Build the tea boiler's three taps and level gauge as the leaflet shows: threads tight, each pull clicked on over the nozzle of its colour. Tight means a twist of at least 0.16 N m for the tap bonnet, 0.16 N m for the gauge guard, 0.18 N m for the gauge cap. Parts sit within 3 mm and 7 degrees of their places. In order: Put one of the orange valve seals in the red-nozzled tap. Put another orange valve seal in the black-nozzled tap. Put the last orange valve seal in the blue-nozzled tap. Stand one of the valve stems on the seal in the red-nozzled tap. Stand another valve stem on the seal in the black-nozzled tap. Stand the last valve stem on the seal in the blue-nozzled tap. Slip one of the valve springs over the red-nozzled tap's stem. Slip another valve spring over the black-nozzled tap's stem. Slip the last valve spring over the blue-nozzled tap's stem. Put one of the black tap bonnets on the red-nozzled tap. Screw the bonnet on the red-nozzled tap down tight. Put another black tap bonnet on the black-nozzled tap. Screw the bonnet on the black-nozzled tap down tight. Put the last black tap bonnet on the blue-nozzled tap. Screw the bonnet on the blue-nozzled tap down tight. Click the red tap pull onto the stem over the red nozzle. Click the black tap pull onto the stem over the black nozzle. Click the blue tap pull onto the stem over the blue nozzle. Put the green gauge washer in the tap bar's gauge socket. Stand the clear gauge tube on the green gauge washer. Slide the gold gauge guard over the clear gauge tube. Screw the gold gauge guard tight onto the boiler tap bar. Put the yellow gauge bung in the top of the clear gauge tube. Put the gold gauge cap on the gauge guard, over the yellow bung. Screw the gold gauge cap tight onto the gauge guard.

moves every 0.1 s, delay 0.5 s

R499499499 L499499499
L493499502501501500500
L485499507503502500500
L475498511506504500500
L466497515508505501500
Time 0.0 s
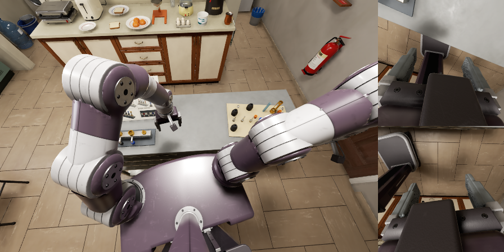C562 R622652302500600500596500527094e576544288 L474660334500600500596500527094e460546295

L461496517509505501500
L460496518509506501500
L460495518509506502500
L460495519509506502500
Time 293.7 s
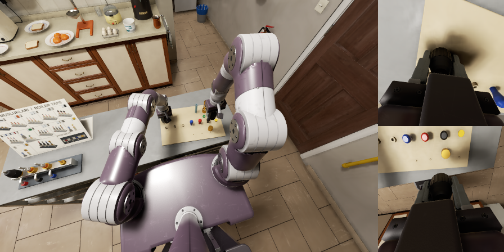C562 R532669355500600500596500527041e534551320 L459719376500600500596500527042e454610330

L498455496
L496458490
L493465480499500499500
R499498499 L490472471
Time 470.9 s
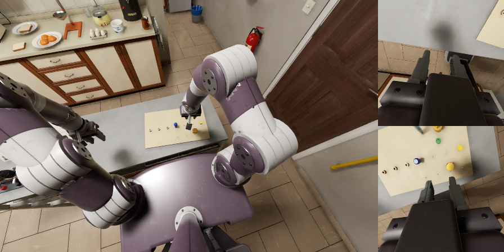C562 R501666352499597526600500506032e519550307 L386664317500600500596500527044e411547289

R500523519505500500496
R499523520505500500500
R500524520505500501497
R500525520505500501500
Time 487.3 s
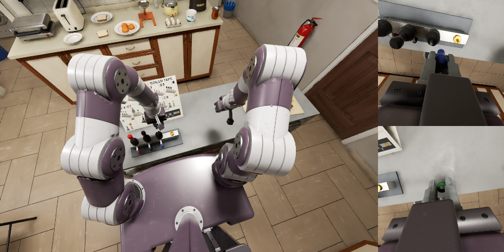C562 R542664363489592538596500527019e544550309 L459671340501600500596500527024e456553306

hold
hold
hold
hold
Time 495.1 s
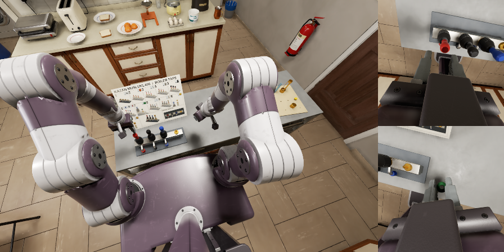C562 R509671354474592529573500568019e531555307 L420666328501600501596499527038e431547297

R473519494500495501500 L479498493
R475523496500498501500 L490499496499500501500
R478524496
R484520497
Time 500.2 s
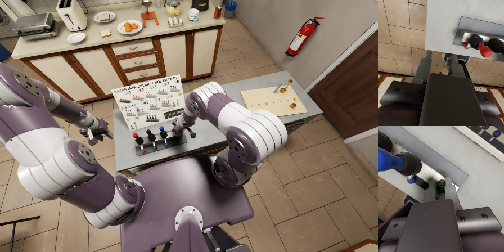C562 R478697347466592520549500587019e513580312 L395665320500600500596500527037e417548291

R501502500e497501504
R501503500e498502503
R501503499e498503501
R501499499 L501499499
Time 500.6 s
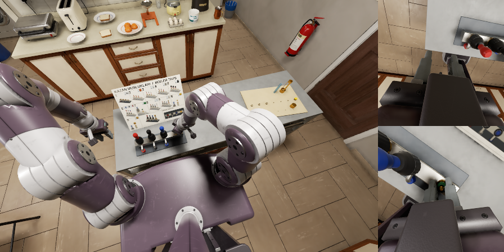C562 R478699347465592520549500587019e513581313 L395665320500600500596500527037e417548291

hold
hold
hold
hold
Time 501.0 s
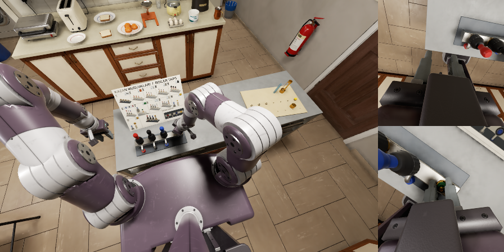C562 R478701347465592520549500587019e512583314 L395666320500600500596500527037e416548291

R500499500500500500497
hold
hold
R500500499
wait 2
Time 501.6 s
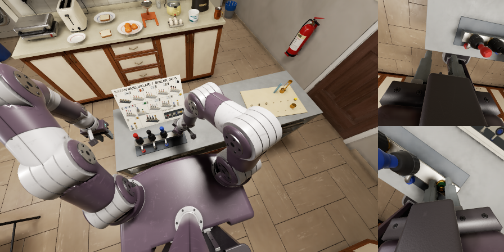C562 R478700347465592520549500587019e512583314 L395666320500600500596500527037e416548291

R500501500
hold
R500501500
R500502500
hold
R500502500
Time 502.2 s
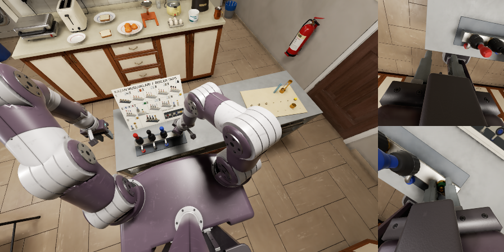C562 R478701347466592520549500587019e512583314 L395666320500600500596500527037e416548291

hold
R500499499
hold
hold
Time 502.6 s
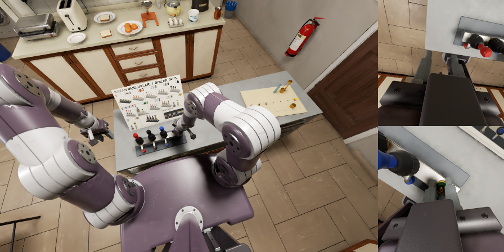C562 R478701347466592520549500587019e511583315 L395666320500600500596500527037e416548292

hold
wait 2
R500499500500500500513
hold
hold
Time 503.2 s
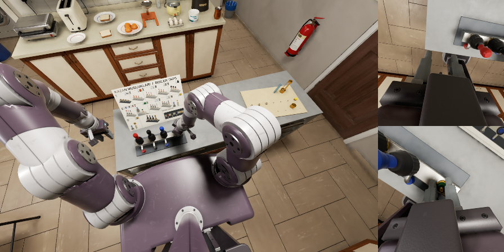C562 R478701347466592519549500587019e512583314 L395666320500600500596500527037e416548291

hold
hold
hold
R502498498
R502494498
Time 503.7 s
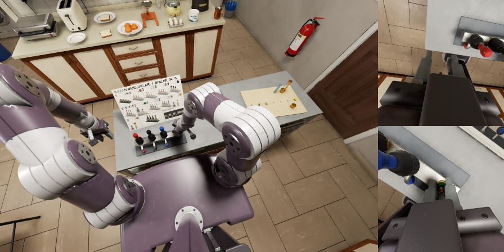C562 R478701347466592519549500587019e511583315 L395665320500600500596500527037e416548291

R503490498
R503486498500500500505
R503485498
R503488498500500500497
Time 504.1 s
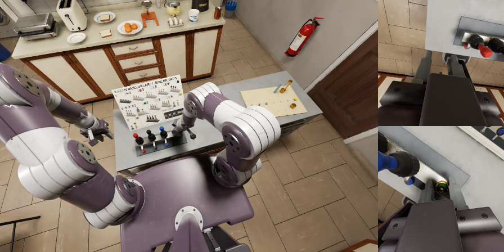C562 R478701347466592519549500587032e512583315 L395666320500600500596500527037e416548291

R502493498
hold
hold
hold
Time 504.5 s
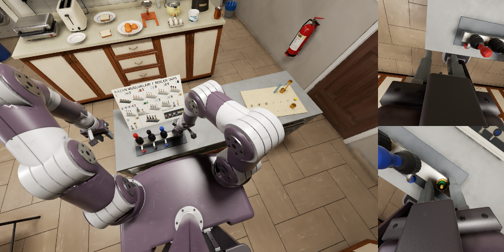C562 R479697346466592520549500587037e512579314 L395666320500600500596500527037e416548291

hold
hold
hold
R507491500500500500504 Le503503496
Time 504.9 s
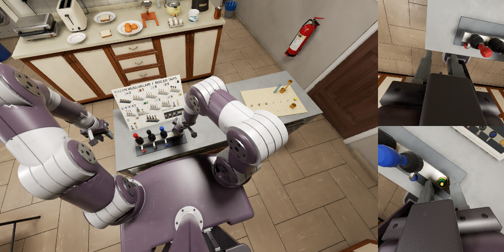C562 R479694346466592520549500587034e513576313 L395666320500600500596500527037e416548291

R513483501
R518476502
R523473504500501500500
R527478506497506498500
R530483507495511496500
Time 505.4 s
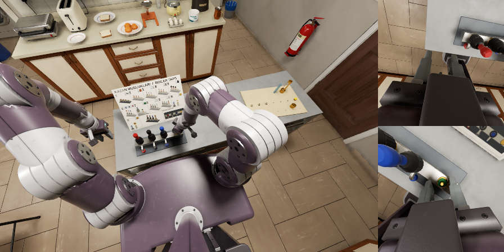C562 R479693346466592519549500587034e513576313 L395665320500600500596500527037e416548291

R531488507494513495500
R532490507494514495505
R532490506494514495500
R533489506494514495500
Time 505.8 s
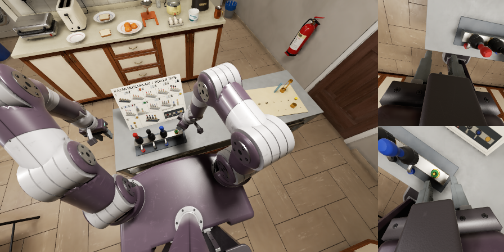C562 R488682348466592520551500586038e518565313 L395664320500600500596500527037e417547290

R532489507494514495500
R531490507494513495500
R528491506495512496500
R525493505496511496503
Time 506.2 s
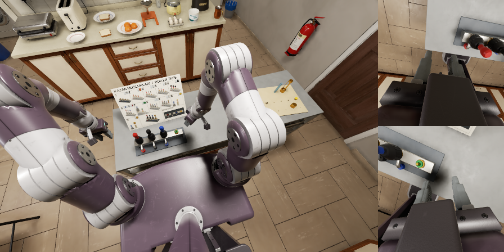C562 R501676351476596517567503574043e522556319 L395664320500600500596500527037e417547290

R523493504496510496500
R526491505495511496500
R529492505495512496500
R520496502497508497500
